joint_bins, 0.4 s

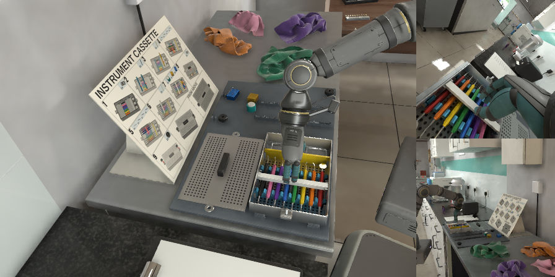R joints 7 19 44 100 23 57 -80, 360 293 70, 0 -6 -100, -24 97 -6, 17, tips 13 24 105, 18 54 106, 3 54 106. Torso joints 480. Base. Camera 189 779 642, 48 -57 -67, -82 -56 -11

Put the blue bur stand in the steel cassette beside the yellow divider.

125 107 118 137 129 111 181 158 128 116 128 128 140 128 128 140 128 128 128 128 128
